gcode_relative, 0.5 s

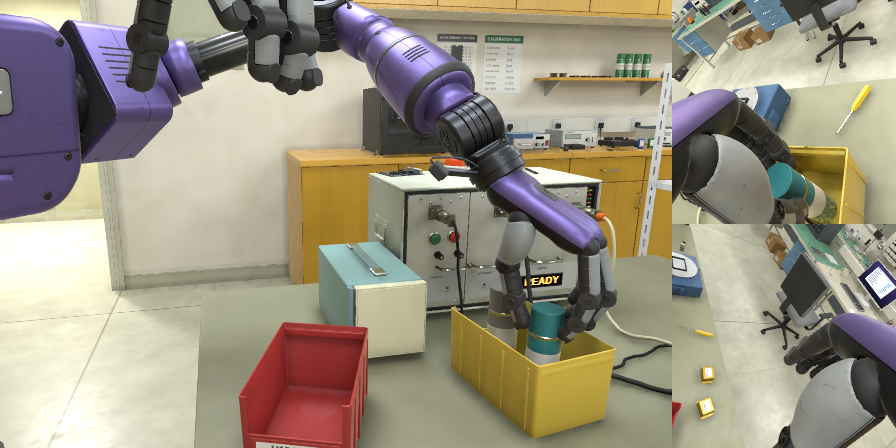R 661 56 531, 0 0 -100, 100 0 0, 168, tips 26 -18 216, 37 182 218, 7 183 219, -22 184 213, -49 181 180. L 905 519 156, 0 0 -100, -100 0 0, 41, tips 27 -47 217, 37 -114 219, 7 -115 219, -22 -109 213, -48 -113 191. Camera 1023 -310 503, -51 83 -24, 85 53 0

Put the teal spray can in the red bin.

T2 G91 G1 X-0.6 Y0.2 Z36.4 A0.0 B0.0 C0.0 S26.6
